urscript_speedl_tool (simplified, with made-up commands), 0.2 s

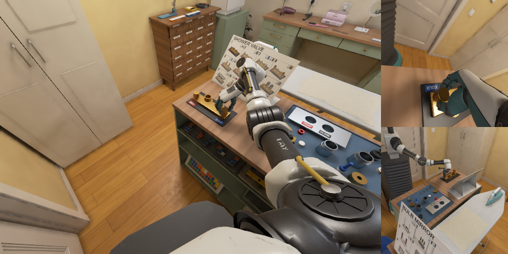R 181 575 586, 0 100 0, -99 0 -13, 29, tips 15 25 125, 24 69 126, 6 68 126, -10 40 66, -21 39 59. Base. Head -25 50. Camera 642, 0 77 63, 100 0 0

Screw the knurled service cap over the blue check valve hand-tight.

speedl(in_tool([-0.002, -0.004, 0.003, -0.01, 0.01, 0.24]), a=5)
rq_move(221)
set_thumb([0.007, 0.061, -0.032])
set_index([-0.004, -0.038, -0.012])
set_middle([-0.005, -0.032, -0.014])
set_ring([0.000, 0.000, -0.005])
set_little([0.005, 0.000, -0.007])
set_base([0.000, 0.000, 0.00])
set_head([0.00, 0.00])
